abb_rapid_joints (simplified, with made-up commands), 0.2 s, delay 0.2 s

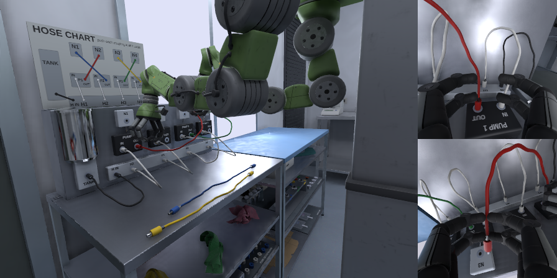R joints -11 -15 86 61 121 144 61, 548 -116 1103, 38 3 -92, 27 95 15, 1, tips 18 -10 131, 18 8 131, -18 9 130, -18 -10 130. L joints -15 20 61 30 47 -148 -13, 598 113 1016, 2 22 -98, -10 97 21, 32, tips 19 24 130, 18 -24 131, -18 -24 131, -18 24 130. Torso joints 749. Base. Camera -105 571 1163, 63 -75 -18, -77 -64 -5
T_ROB_R: MoveAbsJ [-11.4,-14.6,86.4,61.5,120.6,143.6,60.9], v10, fine, tool0;
T_ROB_R: g_MoveTo 1.2;
T_ROB_R: Set_thumb [18.5,-9.5,130.6];
T_ROB_R: Set_index [18.4,7.6,130.8];
T_ROB_R: Set_middle [-18.4,8.9,130.2];
T_ROB_R: Set_ring [-18.4,-10.0,129.9];
T_ROB_L: MoveAbsJ [-15.1,20.4,60.5,30.3,47.2,-148.5,-13.5], v10, fine, tool0;
T_ROB_L: g_MoveTo 32.2;
T_ROB_L: Set_thumb [18.9,24.4,130.5];
T_ROB_L: Set_index [18.4,-23.8,130.5];
T_ROB_L: Set_middle [-18.4,-23.7,130.6];
T_ROB_L: Set_ring [-18.4,23.7,130.4];
Set_torso [749.2];
Set_base [0.0,0.0,0.0];

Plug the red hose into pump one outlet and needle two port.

T_ROB_R: MoveAbsJ [-11.1,-1.7,85.1,45.9,126.3,150.4,51.1], v400, fine, tool0;
T_ROB_R: g_MoveTo 0.0;
T_ROB_R: Set_thumb [18.5,-3.9,127.3];
T_ROB_R: Set_index [18.4,-1.8,125.5];
T_ROB_R: Set_middle [-18.4,0.6,125.9];
T_ROB_R: Set_ring [-18.4,-1.6,125.6];
T_ROB_L: MoveAbsJ [-8.3,-13.7,89.2,43.3,55.7,-149.3,-5.2], v800, fine, tool0;
T_ROB_L: g_MoveTo 36.7;
T_ROB_L: Set_thumb [18.9,26.3,130.4];
T_ROB_L: Set_index [18.4,-26.4,130.5];
T_ROB_L: Set_middle [-18.4,-26.1,130.5];
T_ROB_L: Set_ring [-18.4,26.2,130.4];
Set_base [0.1,0.0,0.0];
